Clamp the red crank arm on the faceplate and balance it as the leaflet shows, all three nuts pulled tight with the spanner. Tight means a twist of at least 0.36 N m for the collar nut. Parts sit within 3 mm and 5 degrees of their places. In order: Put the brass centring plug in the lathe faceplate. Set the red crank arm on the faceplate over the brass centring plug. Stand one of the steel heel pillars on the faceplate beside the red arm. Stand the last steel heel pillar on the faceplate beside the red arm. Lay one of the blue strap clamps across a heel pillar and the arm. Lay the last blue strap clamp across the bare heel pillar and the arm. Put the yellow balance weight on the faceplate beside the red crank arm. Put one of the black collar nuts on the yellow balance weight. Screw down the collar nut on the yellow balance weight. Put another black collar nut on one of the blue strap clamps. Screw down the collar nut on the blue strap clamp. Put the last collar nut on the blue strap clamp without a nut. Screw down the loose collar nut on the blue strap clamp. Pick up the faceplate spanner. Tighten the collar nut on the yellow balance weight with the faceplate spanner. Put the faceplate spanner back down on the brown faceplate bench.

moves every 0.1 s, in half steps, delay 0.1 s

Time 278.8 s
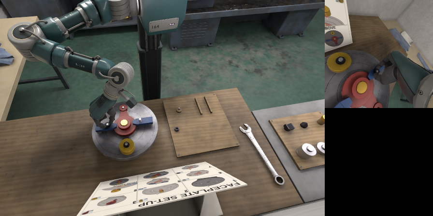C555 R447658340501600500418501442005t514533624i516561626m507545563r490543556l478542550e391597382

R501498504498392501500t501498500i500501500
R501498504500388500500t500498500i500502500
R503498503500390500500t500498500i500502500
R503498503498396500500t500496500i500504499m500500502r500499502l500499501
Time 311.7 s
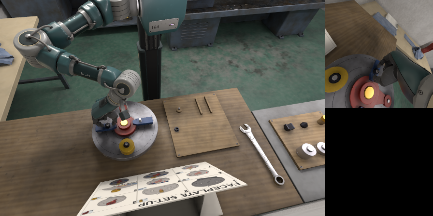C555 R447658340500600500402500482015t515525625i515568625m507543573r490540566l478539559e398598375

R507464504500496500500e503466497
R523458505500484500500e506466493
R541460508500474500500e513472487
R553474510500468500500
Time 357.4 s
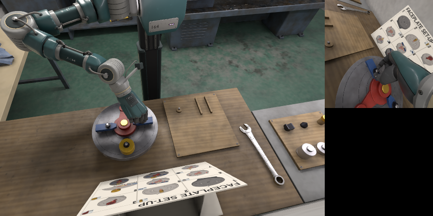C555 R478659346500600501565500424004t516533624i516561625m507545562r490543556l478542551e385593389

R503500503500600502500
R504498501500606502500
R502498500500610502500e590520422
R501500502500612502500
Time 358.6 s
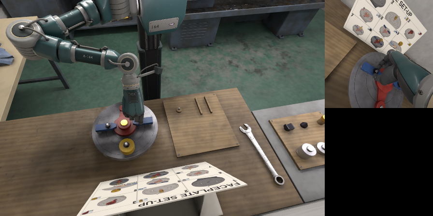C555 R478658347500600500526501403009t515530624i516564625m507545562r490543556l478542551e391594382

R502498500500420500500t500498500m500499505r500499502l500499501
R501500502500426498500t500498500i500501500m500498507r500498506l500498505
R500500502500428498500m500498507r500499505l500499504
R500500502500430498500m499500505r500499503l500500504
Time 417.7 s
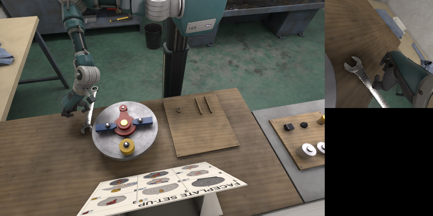C555 R406680366498600501408498461020t517522606i517572607m507543574r490540566l479539559e410589444

R534498537496538507500
R533498536497536505500
R530496530499532506500
R525496524499526506500
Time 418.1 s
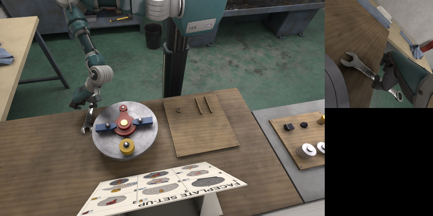C555 R412680373494600499401494484020t517522606i517572607m507543574r490540566l479539559e410590442

R515500514499514504500
hold
hold
R502498500
hold
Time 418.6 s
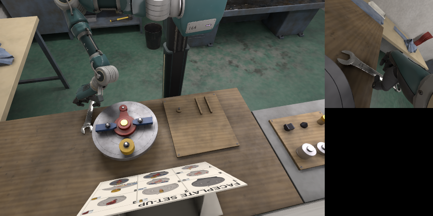C555 R414680375491600499401491493020t517522606i517572607m507543574r490540566l479539559e409591440

hold
R500500500
R500502500
hold
hold
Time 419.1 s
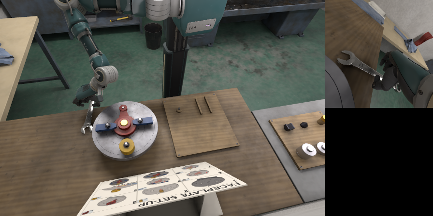C555 R414680375491600499401491493020t517522606i517572607m507543574r490540566l479539559e409591439

hold
R502514500
R500528498
R500534498500498500500
R500530500
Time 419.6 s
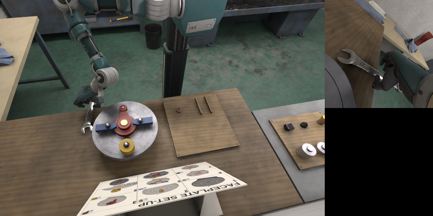C555 R414683375491600499401491493020t517522606i517572607m507543574r490540566l479539559e409591437

R502526500
R501522502e500496475
R504514501e501494480
hold
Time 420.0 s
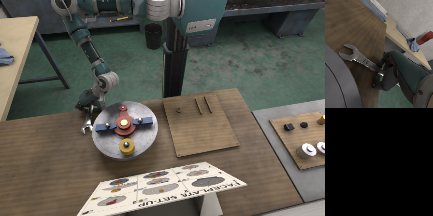C555 R414689375491600499401491492020t517522606i517572607m507543574r490540566l479539559e410591432

Rt501504501i501495500
Ri500495500
Ri500495500
Ri500495500
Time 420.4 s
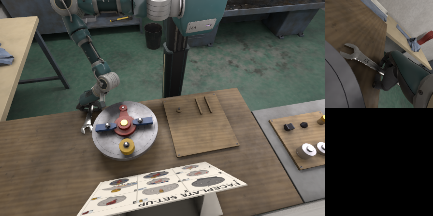C555 R415690375492600499401492492016t517525605i517568608m507543574r490540566l479539559e410591431

Rt501502501i500501500
Rt501502501i500501500
Rt501503501
Rt501504501
hold
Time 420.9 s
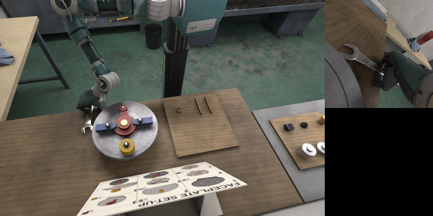C555 R414690375492600499401492492012t517527605i517567608m507543574r490540566l479539559e410591431

Rt500503501
hold
Rt500502501
Rt500499500i500498499
Rt501502499i501495498m500500498r500500498l500500498
Rt501506498i501491497m500500497r500500497
Rt501508498i501491497m500500497r500500497l501500497
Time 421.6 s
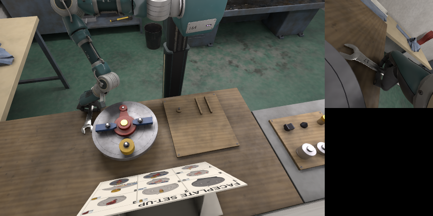C555 R414690375492600499401492492009t517530605i518566607m507544574r490540566l479539559e410591431

Rt501509498m500500497r500500497
Rt501510497i501490496m500500497r500500497l501501497
Ri502490496m500500497r500500497
Rm500500497r500500497l500500498
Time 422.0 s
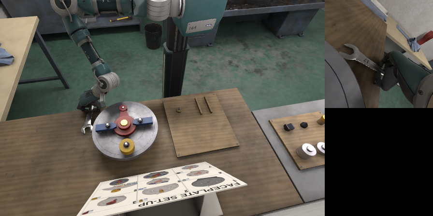C555 R414690375492600499401491492007t517531605i518564607m507544569r490540561l479540555e410591431

Rm500500497r500501497l500500498
hold
Rm500500497r500501498l500501498
hold
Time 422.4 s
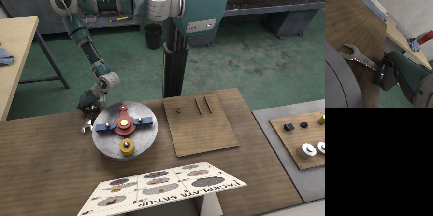C555 R414690375491600499401491492007t517531605i518564607m507544566r490541558l479540553e410591431

R501500502
R501494502m500501498r499501499l500501499
R500486502
R500480502
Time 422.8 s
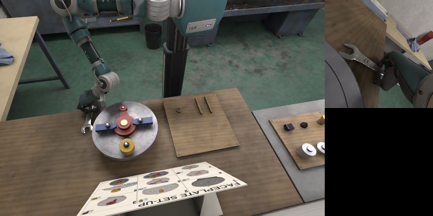C555 R414689375491600499401491492008t518531606i518564608m507545563r490542556l478541551e410591432

R501478502
R504478501
R502478500
R502474500
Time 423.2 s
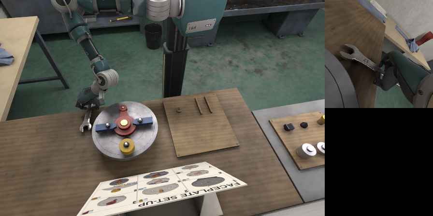C555 R414685375491600499401491492008t518531606i518564608m507545562r490542556l478541551e409590434

R502476500
R502478500
R502484500
R502490500
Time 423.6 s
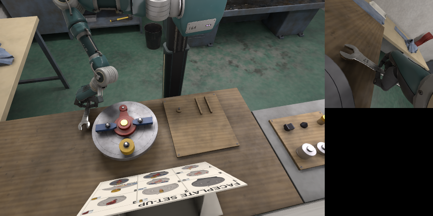C555 R414680375491600499401491492008t518531606i518564608m507545562r490542556l478541551e409589438

hold
hold
R504484501
R504466499
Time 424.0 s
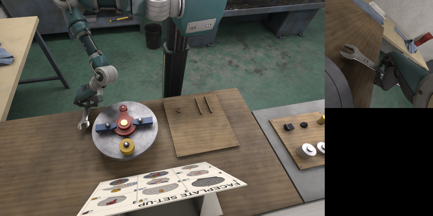C555 R414679375491600499401491492008t518531606i518564608m507545562r490542556l478541551e409589439

R503446497500496500500
R502434492502490500500e503498538
R502432482502480500500
R502436474500472502500
